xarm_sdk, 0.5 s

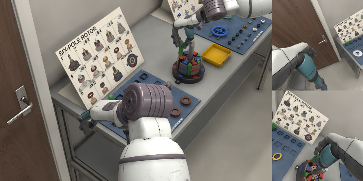R 716 -386 192, 0 1 -100, 99 -13 0, 6, tips 22 44 152, 34 72 155, 9 69 152. L 586 358 436, 0 0 -100, -100 0 0, 119, tips 21 14 152, 30 -130 154, 6 -130 154. Camera 219 851 1242, 36 -60 -72, -86 -51 0
right.set_servo_cartesian([716.0, -386.4, 192.4, -179.9, -0.4, 82.5])
right.set_gripper_position(44)
right.move_thumb(21.5, 43.8, 152.4)
right.move_index(33.9, 72.0, 154.6)
right.move_middle(9.1, 68.6, 152.4)
left.set_servo_cartesian([586.1, 358.1, 436.2, 180.0, -0.1, -90.0])
left.set_gripper_position(850)
left.move_thumb(21.4, 13.5, 151.9)
left.move_index(29.9, -129.6, 153.6)
left.move_middle(5.8, -130.1, 154.5)

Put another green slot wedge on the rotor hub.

right.set_servo_cartesian([711.5, -396.9, 168.1, -180.0, 0.1, 82.5])
right.set_gripper_position(0)
right.move_thumb(23.5, 50.8, 150.4)
right.move_index(32.9, 66.0, 152.6)
right.move_middle(9.1, 66.6, 152.4)
left.set_servo_cartesian([585.3, 356.3, 436.9, 180.0, 0.0, -90.0])
